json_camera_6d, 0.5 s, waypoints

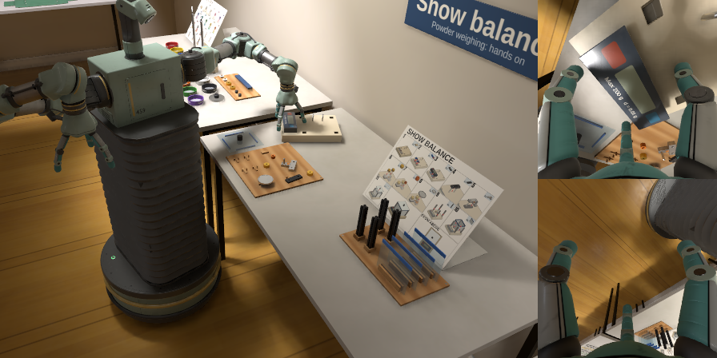R -519 -61 1326, -2 82 58, 77 -35 53, 142, tips 0 -82 147, 71 41 147, -71 41 147. L 80 -260 2067, 1 82 57, 100 -3 2, 135, tips 0 79 148, 63 -39 149, -62 -39 150. Base. Camera 1029, 2 -82 -58
{"right": {"position": [-0.519, -0.061, 1.326], "rotation": [-0.641, -0.455, 0.618, 0.767, -0.355, 0.534], "gripper": 0.142, "thumb": [0.000, -0.082, 0.147], "index": [0.071, 0.041, 0.147], "middle": [-0.071, 0.041, 0.147]}, "left": {"position": [0.080, -0.260, 2.067], "rotation": [-0.037, -0.572, 0.819, 0.999, -0.030, 0.024], "gripper": 0.135, "thumb": [0.000, 0.079, 0.148], "index": [0.063, -0.039, 0.149], "middle": [-0.062, -0.039, 0.150]}, "base": [0.000, 0.000, 0.000]}

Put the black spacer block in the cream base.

{"right": {"position": [-0.519, -0.061, 1.326], "rotation": [-0.641, -0.455, 0.618, 0.767, -0.356, 0.534], "gripper": 0.142, "thumb": [0.000, -0.082, 0.147], "index": [0.071, 0.041, 0.147], "middle": [-0.071, 0.041, 0.147]}, "left": {"position": [0.079, -0.268, 2.059], "rotation": [-0.037, -0.573, 0.819, 0.999, -0.029, 0.024], "gripper": 0.124, "thumb": [0.000, 0.067, 0.147], "index": [0.060, -0.035, 0.147], "middle": [-0.061, -0.035, 0.147]}, "base": [0.000, 0.000, 0.000]}
